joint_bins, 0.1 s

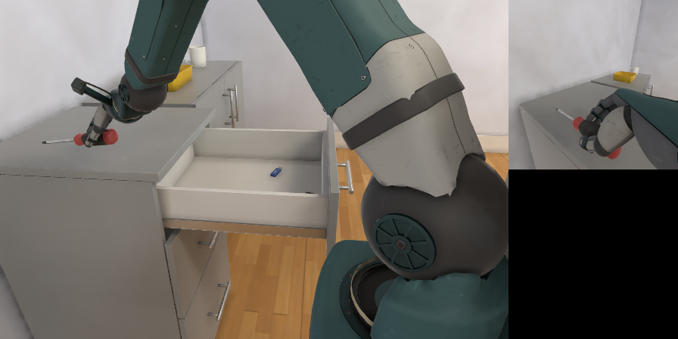R joints 36 32 105 -18 48, 627 -373 226, 67 6 -74, 28 -95 17, 26, tips 14 25 124, 22 67 125, 5 65 125. Torso joints 480. Camera 160 277 492, 16 -88 -45, -99 -16 -4

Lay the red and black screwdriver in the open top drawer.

135 124 131 129 129 30 128 128 128 128 128 128 128 128 128 128
